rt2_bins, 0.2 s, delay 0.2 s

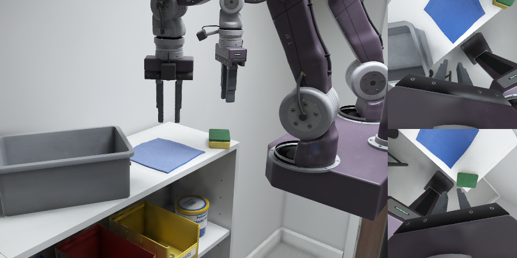R 385 0 173, -1 0 -100, 82 -57 0, 28. L 383 256 174, -1 0 -100, -79 -62 0, 28. Camera -267 994 499, 58 -74 -34, -78 -62 3

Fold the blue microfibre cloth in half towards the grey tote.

0 138 143 100 128 128 173 189 137 118 99 127 128 85 190
